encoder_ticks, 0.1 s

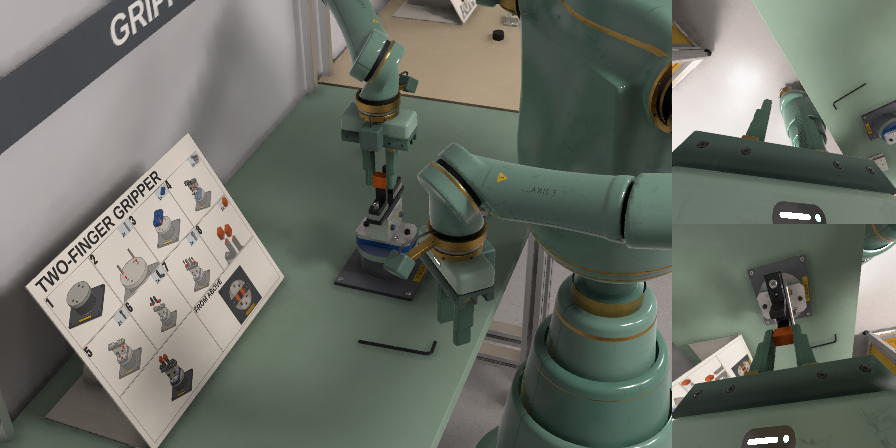R joints 103 37 -104 122 -117 94 9, 371 -126 1045, 0 0 -100, -74 68 0, 24. L joints 113 58 -109 110 129 -100 81, 440 290 1094, 1 0 -100, 1 -100 0, 34. Torso joints 396. Base. Camera 855 1140 1923, -25 -78 -58, -94 34 -6
3220,2466,863,3438,713,3118,2149,24,3339,2707,805,3298,3515,907,2973,34,396,0,0,2048

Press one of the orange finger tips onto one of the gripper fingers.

3220,2466,862,3438,712,3117,2150,36,3338,2707,805,3297,3515,907,2973,34,396,0,0,2048
